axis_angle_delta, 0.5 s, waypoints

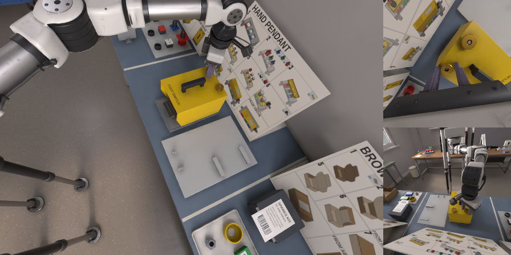R 893 143 154, 0 0 -100, -62 -79 0, 35. Base. Camera 586 -208 652, 28 32 -91, 90 -41 14

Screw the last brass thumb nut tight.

position: 0.0 0.0 0.0; rotation: 0.00 0.00 1.00 69.7
base: -0.1 0.0 0.0
